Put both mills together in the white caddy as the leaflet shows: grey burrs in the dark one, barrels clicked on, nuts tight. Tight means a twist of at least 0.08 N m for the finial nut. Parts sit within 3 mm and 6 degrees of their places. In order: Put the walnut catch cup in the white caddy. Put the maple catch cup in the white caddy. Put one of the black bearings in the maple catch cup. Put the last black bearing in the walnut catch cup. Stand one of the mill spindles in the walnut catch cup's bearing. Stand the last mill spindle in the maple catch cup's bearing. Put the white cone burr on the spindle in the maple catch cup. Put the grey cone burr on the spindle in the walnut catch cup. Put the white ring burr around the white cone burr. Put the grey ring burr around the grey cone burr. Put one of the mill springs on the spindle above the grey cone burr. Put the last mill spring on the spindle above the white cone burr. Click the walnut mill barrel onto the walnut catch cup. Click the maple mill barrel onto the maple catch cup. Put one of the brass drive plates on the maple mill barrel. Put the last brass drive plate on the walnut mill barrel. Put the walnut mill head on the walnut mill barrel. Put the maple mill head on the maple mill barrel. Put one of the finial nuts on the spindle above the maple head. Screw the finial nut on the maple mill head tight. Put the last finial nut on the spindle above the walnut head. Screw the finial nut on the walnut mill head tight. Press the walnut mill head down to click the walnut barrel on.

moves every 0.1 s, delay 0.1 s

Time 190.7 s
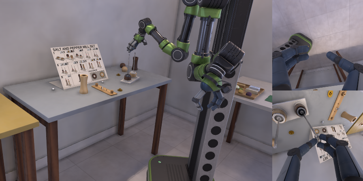C520 R493582705445582487463462415002t500490645i512513648m488505645e582572660 L575589463500600500412500452041t500530629i512471631m488471631e586573548

R501505499502500500500
R501506499
R501507500
R501507500
R501507501i500491496
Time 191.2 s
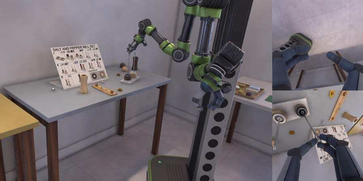C520 R493584705445583488463464414002t500490645i512513648m488505645e583573659 L575589463500600500412500452041t500530629i512471631m488471631e586573548

R501507501
hold
hold
hold
hold
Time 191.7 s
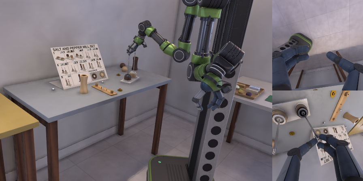C520 R493587705445583488463464414001t500490646i512512647m488505645e584573658 L575589463500600500412500452041t500530629i512471631m488471631e586573548

hold
R501510500501500500500
R501520500
R502532500502500500500
R502538501
R502544501
R502549501
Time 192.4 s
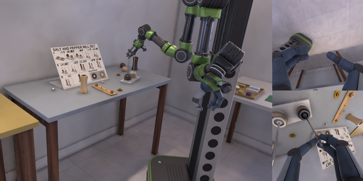C520 R493595705445583490463465414001t500490646i512512647m488505645e588573656 L575589463500600500412500452041t500530629i512471631m488471631e586573548

R502552501
R502552501
R502547500
R502540500
R502532500
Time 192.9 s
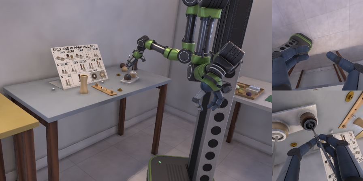C520 R494616706445583490463465414001t500490646i512512647m488505645e592573654 L575589463500600500412500452041t500530629i512471631m488471631e586573548

R502525501
R502515501
hold
R501502500
hold
